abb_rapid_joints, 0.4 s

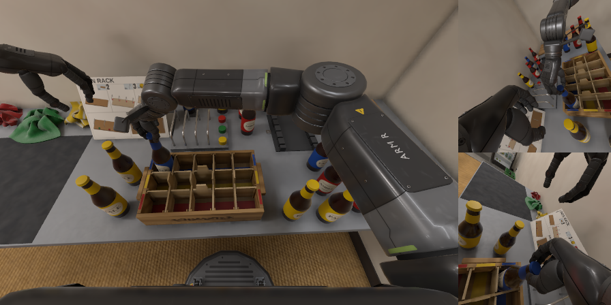R joints 93 -7 -93 77 74 -53 30, 440 237 1019, 3 1 -100, 50 86 3, 18, tips 16 31 124, 22 64 125, 4 65 125, -12 59 122, -28 61 109. L joints 94 77 -72 91 118 -78 -39, 443 381 1144, 5 -7 -100, -57 82 -9, 40, tips 15 -19 125, 21 -74 125, 4 -74 126, -13 -75 122, -28 -76 110. Torso joints 334. Base. Head 0 52. Camera 76 4 1418, 61 0 -79, 0 -100 0
T_ROB_R: MoveAbsJ [93.4,-6.7,-93.4,76.7,74.2,-52.6,30.0], vmax, fine, tool0;
T_ROB_R: g_MoveTo 18.5;
T_ROB_R: Set_thumb [15.6,30.8,123.9];
T_ROB_R: Set_index [21.5,63.8,125.3];
T_ROB_R: Set_middle [4.2,64.8,124.8];
T_ROB_R: Set_ring [-12.5,59.2,121.9];
T_ROB_R: Set_little [-28.0,61.0,109.5];
T_ROB_L: MoveAbsJ [93.6,77.0,-72.1,91.5,117.6,-77.6,-38.5], vmax, fine, tool0;
T_ROB_L: g_MoveTo 40.0;
T_ROB_L: Set_thumb [15.2,-19.2,124.5];
T_ROB_L: Set_index [21.3,-74.4,125.5];
T_ROB_L: Set_middle [4.0,-74.0,125.6];
T_ROB_L: Set_ring [-12.6,-74.5,121.6];
T_ROB_L: Set_little [-27.8,-76.2,109.5];
Set_torso [333.7];
Set_base [0.0,0.0,0.0];
Set_head [0.0,51.5];

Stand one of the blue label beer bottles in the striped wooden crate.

T_ROB_R: MoveAbsJ [93.5,-7.1,-93.3,76.4,74.1,-52.7,30.1], vmax, fine, tool0;
T_ROB_R: g_MoveTo 4.0;
T_ROB_R: Set_thumb [16.3,46.8,119.0];
T_ROB_R: Set_index [20.6,53.9,122.3];
T_ROB_R: Set_middle [4.9,58.9,122.8];
T_ROB_R: Set_ring [-12.5,59.1,121.9];
T_ROB_R: Set_little [-27.9,61.0,109.5];
T_ROB_L: MoveAbsJ [93.6,77.1,-72.1,91.5,117.7,-77.6,-38.5], vmax, fine, tool0;
T_ROB_L: g_MoveTo 40.2;
T_ROB_L: Set_thumb [15.5,-19.6,124.5];
T_ROB_L: Set_middle [4.0,-74.0,125.5];
T_ROB_L: Set_ring [-12.6,-74.6,121.6];
T_ROB_L: Set_little [-27.8,-75.6,109.5];
Set_head [-0.1,51.6];
